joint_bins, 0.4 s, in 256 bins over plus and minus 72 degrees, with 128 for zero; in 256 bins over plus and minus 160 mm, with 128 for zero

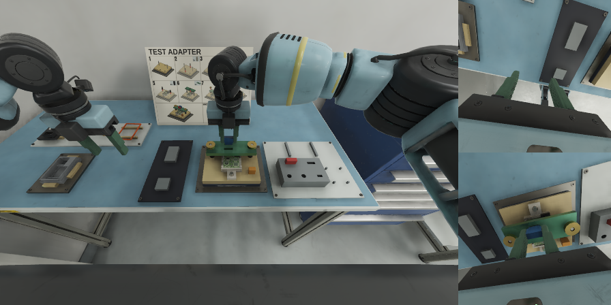R joints 127 8 -99 77 -78 85 67, 537 1 962, -1 0 -100, 0 -100 0, 29. L joints 122 62 -83 113 97 -100 -128, 455 314 1002, 0 0 -100, 1 -100 0, 62. Torso joints 404. Base. Head 0 50. Camera 191 0 1305, 64 0 -77, 0 -100 0

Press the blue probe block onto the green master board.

127 128 127 128 127 127 128 0 128 128 128 128 128 128 128 143 128 128 128 128 128 128
